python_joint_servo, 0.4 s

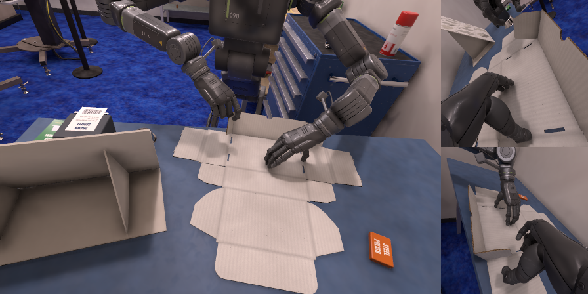R joints 83 33 -95 101 82 -35 15, 453 27 96, -10 24 -97, 55 82 14, 40, tips 16 8 121, 16 81 115, 6 43 74, -10 40 66, -22 39 60. L joints 44 45 -42 85 86 -68 -51, 498 232 15, 3 -2 -100, -33 94 -3, 96, tips 15 10 122, 21 -106 124, 4 -107 125, -13 -107 122, -28 -104 102. Torso joints 300. Base. Camera 1017 109 503, -72 -11 -69, -23 97 8
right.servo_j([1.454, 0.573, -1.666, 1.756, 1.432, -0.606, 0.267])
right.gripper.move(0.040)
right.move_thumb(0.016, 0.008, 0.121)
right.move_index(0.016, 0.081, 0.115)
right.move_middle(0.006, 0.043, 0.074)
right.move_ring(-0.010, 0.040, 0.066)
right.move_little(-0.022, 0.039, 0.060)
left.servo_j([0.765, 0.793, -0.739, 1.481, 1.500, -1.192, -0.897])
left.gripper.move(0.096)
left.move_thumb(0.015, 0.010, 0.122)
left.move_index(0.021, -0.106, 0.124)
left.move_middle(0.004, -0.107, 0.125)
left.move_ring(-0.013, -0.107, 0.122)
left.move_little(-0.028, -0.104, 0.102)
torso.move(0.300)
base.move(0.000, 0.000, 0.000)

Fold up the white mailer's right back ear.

right.servo_j([1.498, 0.494, -1.718, 1.543, 1.329, -0.585, -0.036])
right.gripper.move(0.030)
right.move_thumb(0.015, 0.017, 0.109)
right.move_index(0.016, 0.076, 0.108)
right.move_ring(-0.010, 0.040, 0.065)
right.move_little(-0.021, 0.039, 0.060)
left.servo_j([0.771, 0.775, -0.774, 1.457, 1.460, -1.210, -0.879])
left.gripper.move(0.086)
left.move_thumb(0.018, 0.008, 0.123)
left.move_middle(0.005, -0.099, 0.128)
